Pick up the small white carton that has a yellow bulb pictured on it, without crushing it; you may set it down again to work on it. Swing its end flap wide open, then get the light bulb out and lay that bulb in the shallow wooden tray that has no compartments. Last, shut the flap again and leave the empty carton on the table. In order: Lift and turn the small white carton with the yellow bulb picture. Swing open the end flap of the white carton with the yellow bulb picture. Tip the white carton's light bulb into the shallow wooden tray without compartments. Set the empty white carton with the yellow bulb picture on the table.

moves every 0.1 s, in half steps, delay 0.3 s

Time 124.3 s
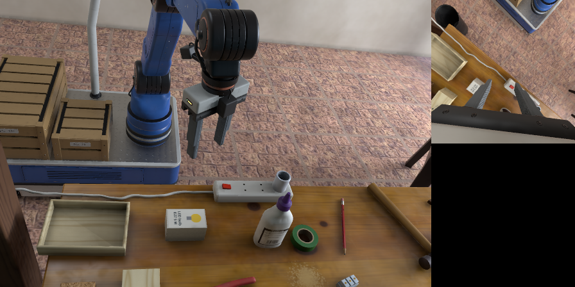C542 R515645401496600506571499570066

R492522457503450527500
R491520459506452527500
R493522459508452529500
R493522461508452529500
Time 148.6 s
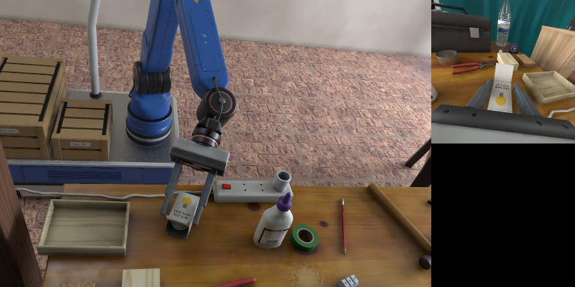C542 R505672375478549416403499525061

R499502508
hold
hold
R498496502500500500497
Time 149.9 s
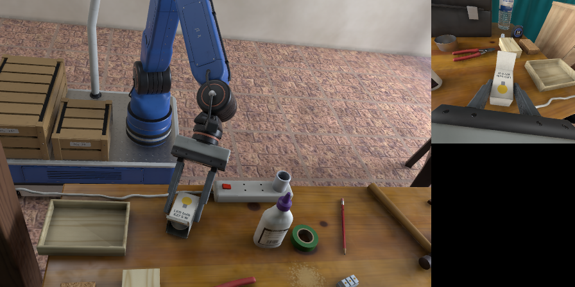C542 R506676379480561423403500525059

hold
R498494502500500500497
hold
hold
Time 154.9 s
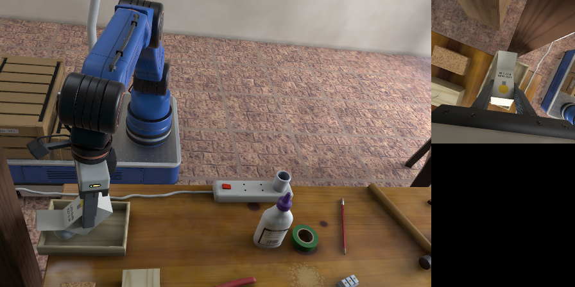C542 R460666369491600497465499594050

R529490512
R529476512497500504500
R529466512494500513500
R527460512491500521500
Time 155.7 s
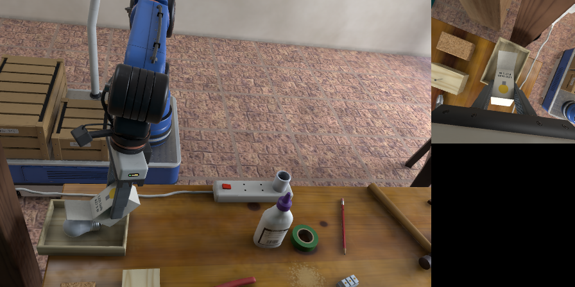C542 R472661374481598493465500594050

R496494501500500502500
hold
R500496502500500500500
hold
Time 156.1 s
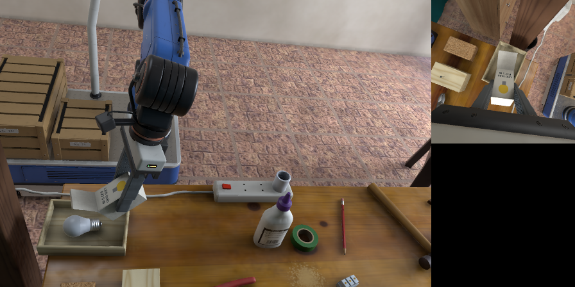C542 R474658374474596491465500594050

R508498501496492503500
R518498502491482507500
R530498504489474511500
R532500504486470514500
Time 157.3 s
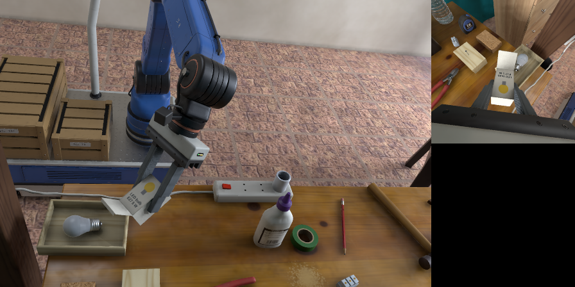C542 R488660375466585459428505570050

R542502504484466514500
R542506506484466514500
R537516507482466514500
R535530509482468512500
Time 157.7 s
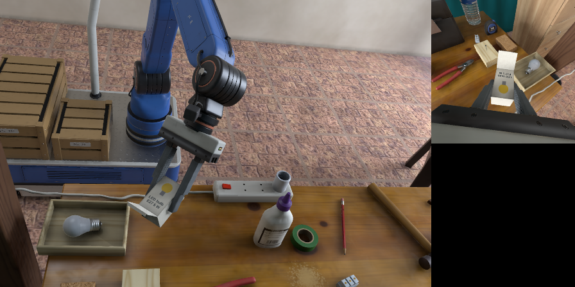C542 R497661375470575442413503550050

R529544510485474508500
R519550513488482502500
R507546507
R501532504498496500512
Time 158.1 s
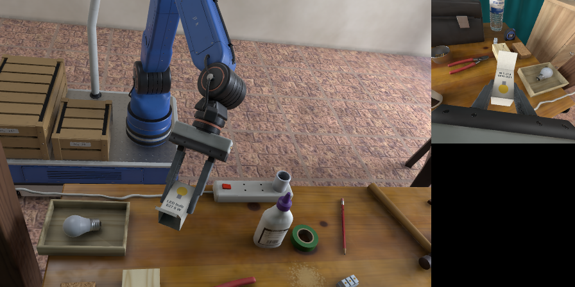C542 R505666376478565427404499529050

R498516502
hold
hold
hold
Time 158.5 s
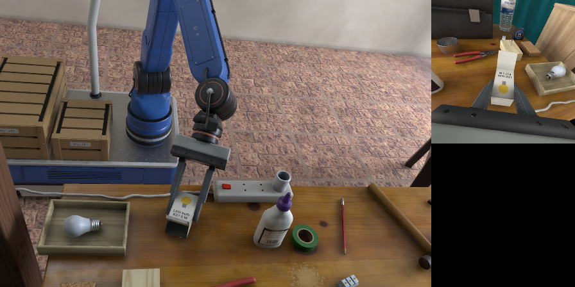C542 R507675377482561423403499523050

hold
hold
hold
R498478500502500498500
R496458499506500497500
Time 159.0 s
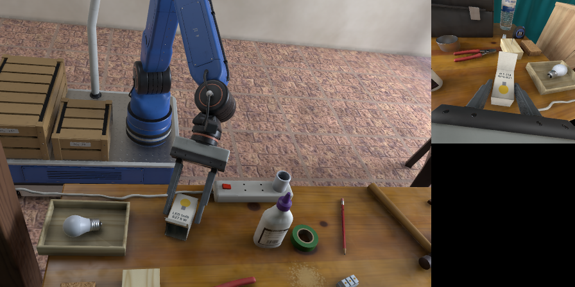C542 R507676378482562423403499523062

R494436501510502497500
R492424499514502498500
R491420491517500496500
R490430481519500494500
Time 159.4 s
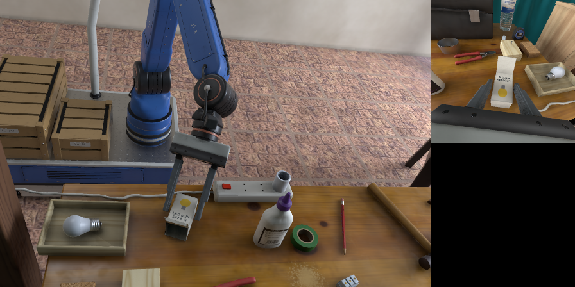C542 R506669377482565426403500523062

R488456466519500494500
R486482456517500496461
R486496454515500496500
R489498464510500497500
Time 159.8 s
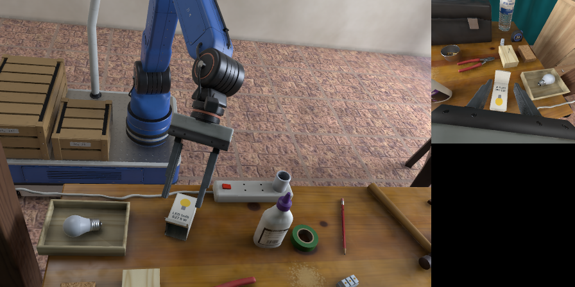C542 R505656374484574435403500523062

R491498479506500499500
hold
R498496500
hold
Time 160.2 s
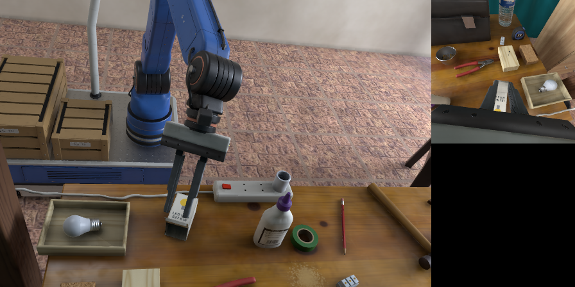C542 R503657366486580442403500523023

hold
hold
R498504500506500497500
R497514496517500496500
R493516489525502495500
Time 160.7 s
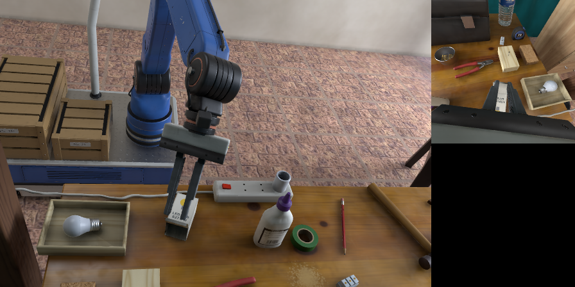C542 R503657366486580442403499523023

R493512489529502494500
R493508491531500492500
R495508493531500492500
R497510494531500492500
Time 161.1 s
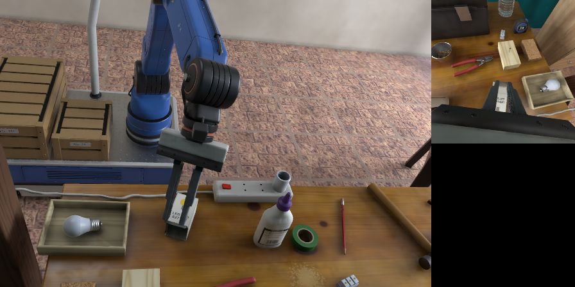C542 R502660364488588454403499523023

R497510494531500492500
R497512494531500492500
R497514496531500492500
R496520497529500492500
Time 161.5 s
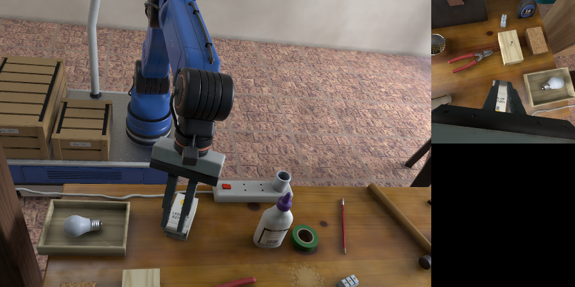C542 R502662362494597475403499523023

R496528499525500493500
R497532504519500496500
R499534506512500498500
R500532512
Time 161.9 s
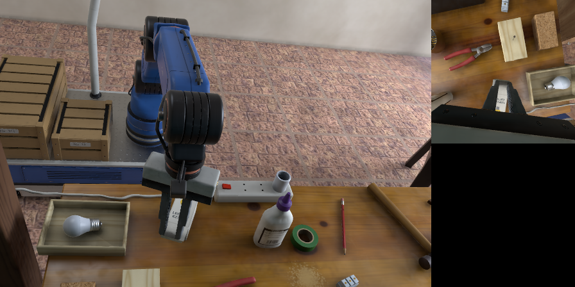C542 R502667361499600494403500522023

R502530516
R503522521
R503520521
R503514523
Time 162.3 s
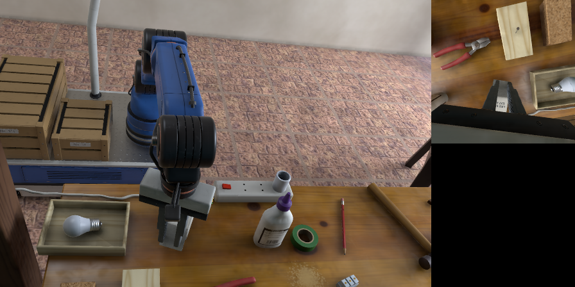C542 R502674363500600500403500522023

R503510523
R503508523
R503506521
R500500514
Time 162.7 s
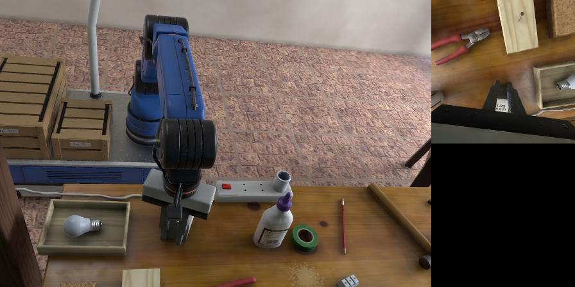C542 R503679367499600500403500522023

R499496506
R498498502
hold
R496494499
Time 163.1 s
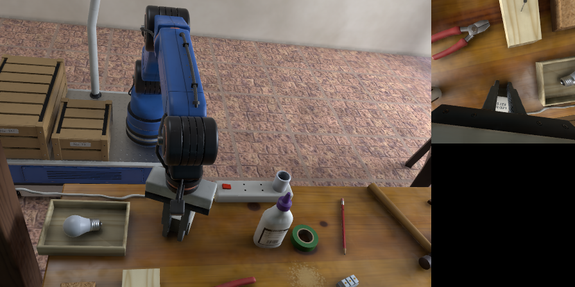C542 R504680370499600500403500522023

R495486489
R493474479498500500500
R493450477492500501500
R494424483483500504500
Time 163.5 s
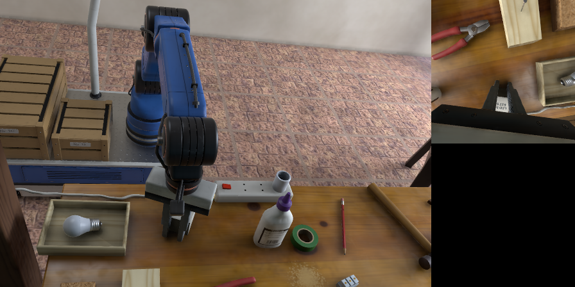C542 R504679369499600500403500522023

R497408492475500507500
R498408498471500508500
R499418506467500508500
R500430512463500507540
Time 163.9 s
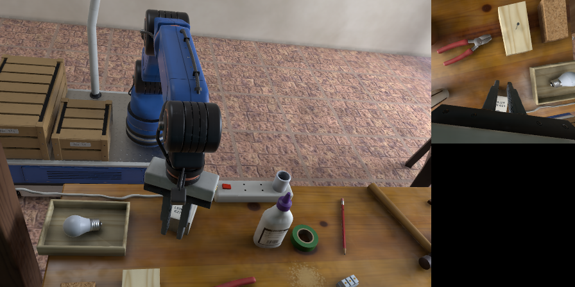C542 R503667365497599490403499522023

R504438519463500507540
R503440521462500509540
R503444521462500509540
R505442523462500509540
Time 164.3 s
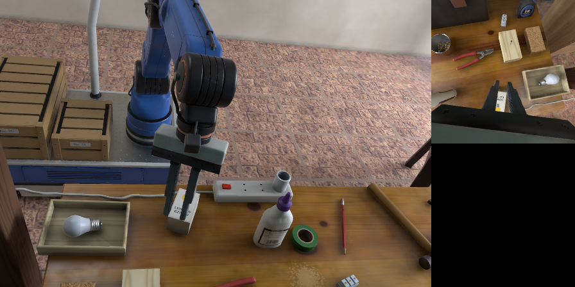C542 R503653367492594467403500523028

R503442523462500509540
R503444523465498507540
R503452521471498506526
R502462514477500505500
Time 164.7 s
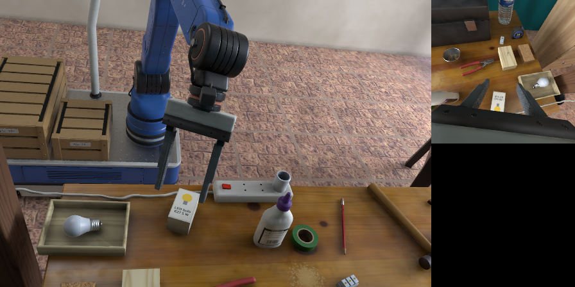C542 R504642371486581444403499523103

R501480506
R499490504
hold
hold
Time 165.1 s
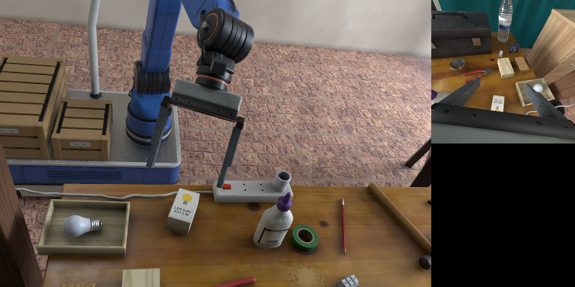C542 R505635374483571431403499523128

hold
hold
hold
hold
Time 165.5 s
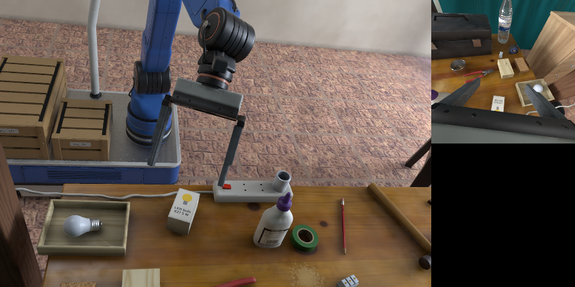C542 R505635374483571431403499523128

hold
hold
hold
hold
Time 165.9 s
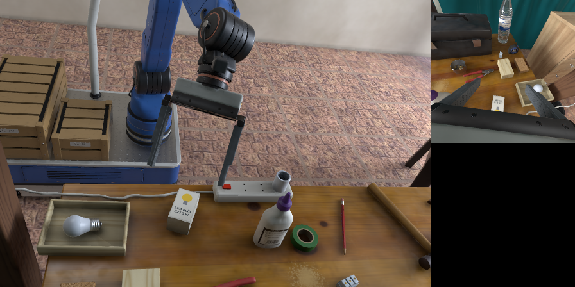C542 R505635374483571431403499523128

hold
hold
hold
hold
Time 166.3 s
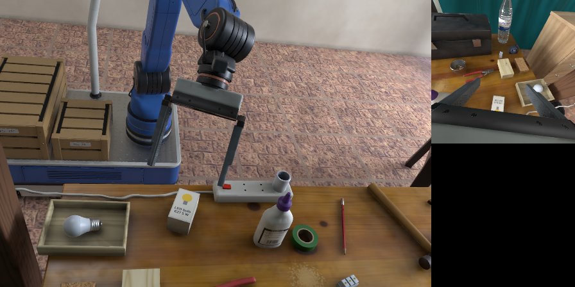C542 R505635374483571431403499523128

done
